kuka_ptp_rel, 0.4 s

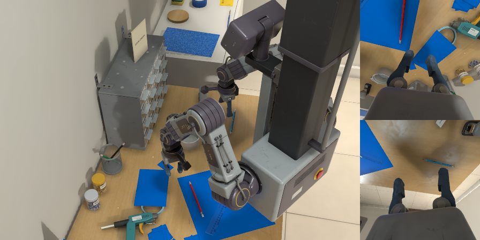R joints 148 7 34 104 36 -46 116, 384 -128 186, -1 -2 -100, 90 -44 0, 72. L joints 161 1 5 128 5 -36 -23, 311 214 148, -6 3 -100, 42 91 0, 26. Torso joints 380. Base. Camera -455 853 1400, 53 -47 -71, -67 -74 -2

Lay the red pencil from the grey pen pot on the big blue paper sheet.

L: PTP_REL {A1 0.13, A2 0.06, A3 -0.15, A4 0.09, A5 0.03, A6 -0.04, A7 -0.18}
